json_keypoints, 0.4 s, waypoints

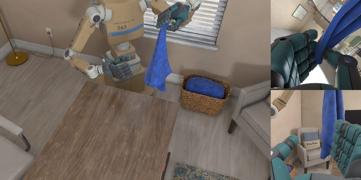R 537 -200 986, 48 82 32, 86 -51 1, 87, tips 0 -58 180, 43 54 183, 14 54 183, -14 54 183, -43 54 183. L 698 -45 1348, 32 -94 -11, 67 30 -68, 0, tips 0 18 181, 43 -6 184, 14 -6 184, -14 -6 184, -43 -6 184. Camera 1728 -751 2145, -61 31 -73, 45 89 0
{"right": {"points": [479.2, -298.4, 948.3, 490.6, -172.9, 985.4, 582.7, -227.3, 986.9], "thumb": [0.0, -58.3, 180.1], "index": [42.7, 54.4, 183.4], "middle": [14.2, 54.4, 183.4], "ring": [-14.2, 54.4, 183.4], "little": [-42.7, 54.4, 183.4]}, "left": {"points": [660.2, 67.9, 1360.7, 704.9, -42.2, 1341.3, 691.5, -48.2, 1354.9], "thumb": [0.0, 17.6, 180.9], "index": [42.7, -6.3, 183.7], "middle": [14.2, -6.3, 183.7], "ring": [-14.2, -6.3, 183.7], "little": [-42.7, -6.2, 183.7]}}

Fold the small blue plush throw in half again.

{"right": {"points": [479.0, -298.4, 948.3, 490.7, -173.0, 985.4, 582.5, -227.3, 986.9], "thumb": [0.0, -58.4, 180.3], "index": [42.7, 53.9, 183.5], "middle": [14.2, 54.9, 183.4], "ring": [-14.2, 54.3, 183.3], "little": [-42.7, 53.9, 183.5]}, "left": {"points": [650.9, 63.0, 1368.2, 714.2, -36.5, 1343.6, 698.1, -46.5, 1351.4], "thumb": [0.0, -10.2, 167.4], "index": [42.7, 5.1, 178.6], "middle": [14.2, 5.1, 178.6], "ring": [-14.2, 5.0, 178.6], "little": [-42.7, 5.1, 178.6]}}
